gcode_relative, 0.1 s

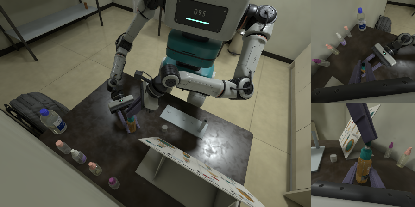R 538 -123 37, 58 76 -31, 79 -61 0, 41. L 526 -141 151, 27 -51 -82, -88 -47 0, 14. Base. Camera 828 73 695, -58 -19 -79, -38 92 6

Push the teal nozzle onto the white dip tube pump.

T1 G91 G1 X0.0 Y0.0 Z0.0 A0.0 B0.0 C0.0 S35.1
T2 G91 G1 X0.1 Y-0.2 Z-3.6 A0.0 B0.0 C0.0 S9.3
